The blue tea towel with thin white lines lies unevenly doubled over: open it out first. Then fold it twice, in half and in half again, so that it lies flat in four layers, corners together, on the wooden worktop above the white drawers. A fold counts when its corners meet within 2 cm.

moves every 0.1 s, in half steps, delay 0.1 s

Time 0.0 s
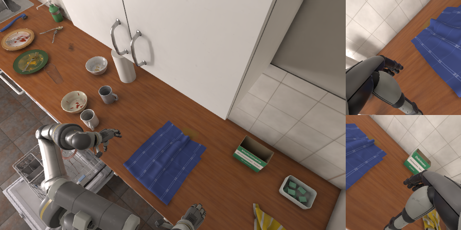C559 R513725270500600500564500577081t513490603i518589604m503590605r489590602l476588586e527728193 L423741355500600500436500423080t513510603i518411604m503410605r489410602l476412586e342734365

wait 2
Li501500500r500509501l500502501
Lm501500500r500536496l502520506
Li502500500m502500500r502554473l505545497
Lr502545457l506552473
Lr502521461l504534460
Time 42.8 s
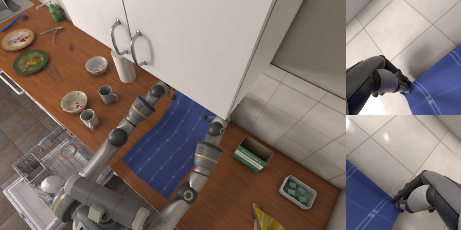C559 R572723402546557568531418547000t512533605i520541605m504541605r492536547l482535543e512739294 L517723448559556558460583460000t511467606i518459605m506457606r492464547l482464542e428744364

L500494498500500498500
R500498500
hold
hold
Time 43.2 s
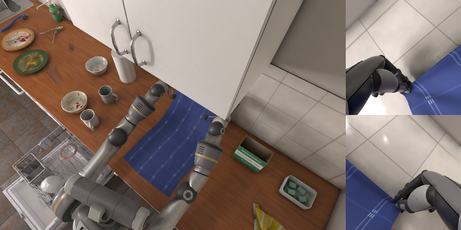C559 R573720402546555570530416546000t512533605i520541605m504541605r492536547l482535543e511738294 L517720448559555559461583461000t511467606i518459605m506457606r492464547l482464542e428743364

hold
hold
hold
hold
L500500502
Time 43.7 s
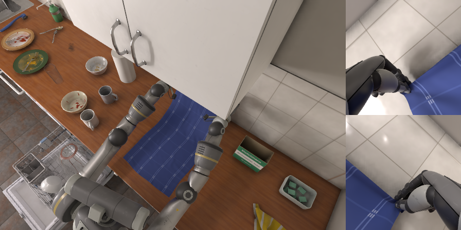C559 R573720402546555570530416546000t512533605i520541605m504541605r492536547l482535543e511738294 L517720448559555559461584461000t511467606i518459605m506457606r492464547l482464542e428743363

hold
hold
hold
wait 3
R500498498 L498498498
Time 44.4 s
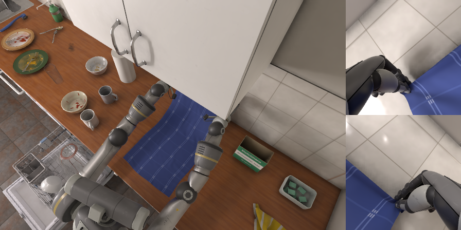C559 R573720402546555570530416546000t512533605i520541605m504541605r492536547l482535543e511738294 L517720448559555559461583461000t511467606i518459605m506457606r492464547l482464542e429743363

R491490491498500502500 L491492489498502502500
R482482477494498504500 L480484479496504504500
R469470460488496505500 L467472462493504509500
R456462447484494507500 L456462447489504513500
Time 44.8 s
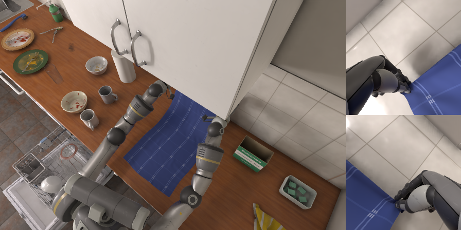C559 R570718399544558568532419549000t512533605i520541605m504541605r492536547l482535543e516738290 L514718445559558557458582460000t511467606i518459605m506457606r492464547l482464542e425746366

R447460438483494511500 L445462440487506515500
R443468434481496513500 L443466436485506517500
R441478432479496514500 L443478434483504519500
R443488430477498514500 L441486430481502519500e457490517
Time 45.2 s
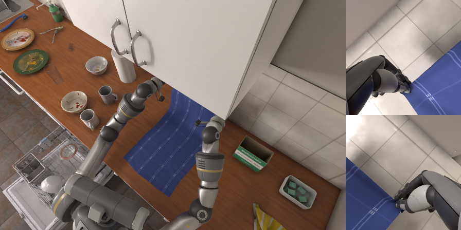C559 R558710385537570561536428560000t512533605i520541605m504541606r492536547l482535543e525734276 L502710431553570548448572454000t511467606i518459605m506457606r492464547l482464542e415748372

R441494428475500514500 L441494428482502521500e459488513
R439498430475500514500 L441500430480500522500e467488508
R441502428473500516500 L441500430480500524500e472484506
R441506430471500518500e505492482 L441504430480500524500e476482506
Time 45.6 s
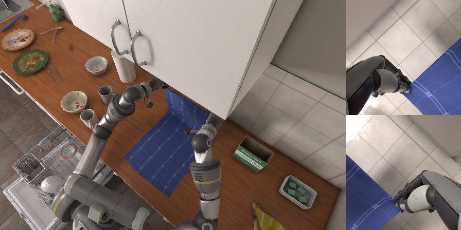C559 R544710369529583548542444571000t512533605i520541605m504541606r492536547l482535543e529729266 L489710415542583538438556445000t511467606i518459605m506457606r492464547l482464542e406747375

R441506432473502516500 L441508430478498524500
R441510432473502516500 L441508432480498524500
R441514430475502516500e502480472 L441512430482498521500
R441522432477502514500e504484472 L443520432481498519500e470488504
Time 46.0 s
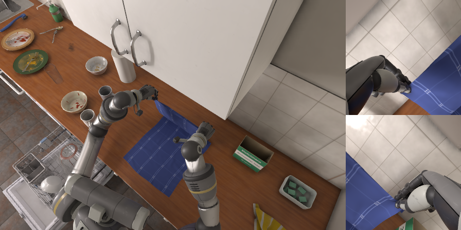C559 R531712353519593531549464579000t513533605i520541605m504541606r492536547l482535543e530727261 L475712399526593525431536437000t511467606i518459605m506457606r492464547l482464542e401744376

R445534438479502514500 L445532438481498519500e450480506
R447544440479502514500 L447542440483498517500e434480507
R450552442481504513500 L450550442485496515500e430484505
R452558445483504511500 L452556445485496515500e430484501
